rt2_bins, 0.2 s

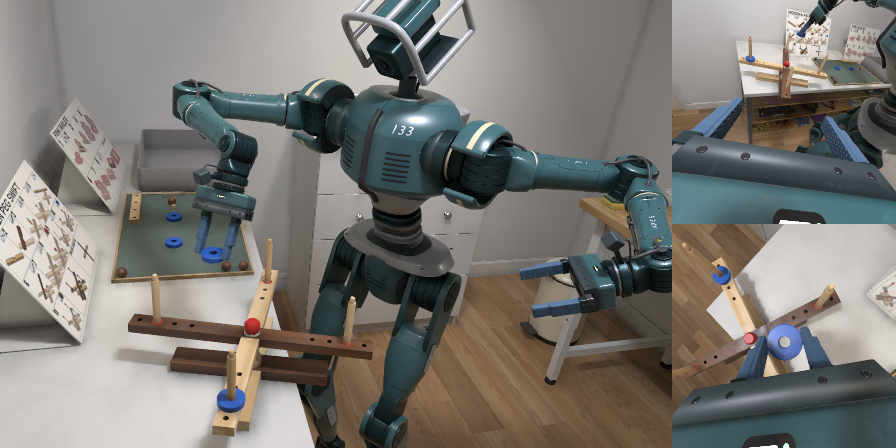R 482 -108 253, 45 18 -88, 38 -93 0, 46. L 209 426 302, 49 -79 -38, -85 -53 0, 110. Base. Camera 1080 637 796, -72 -54 -44, -64 76 10

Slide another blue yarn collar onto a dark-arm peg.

0 117 164 128 128 128 128 172 128 128 128 128 128 128 0 128 128 128
